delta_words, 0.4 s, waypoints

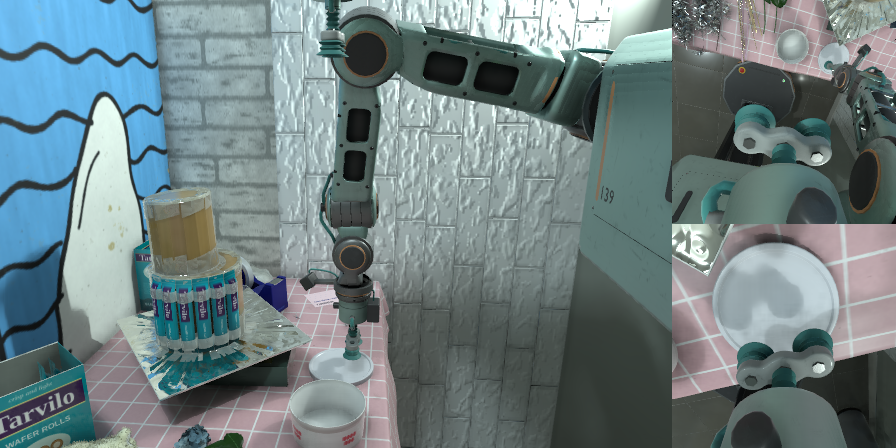R 29 471 796, 0 100 0, 10 0 100, 40. L -3 -27 600, 0 100 0, 10 0 100, 40. Camera 514, 0 28 96, 100 0 0

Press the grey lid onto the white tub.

R right 2 down 11 near 2 tipaway 0 close 40 L right 0
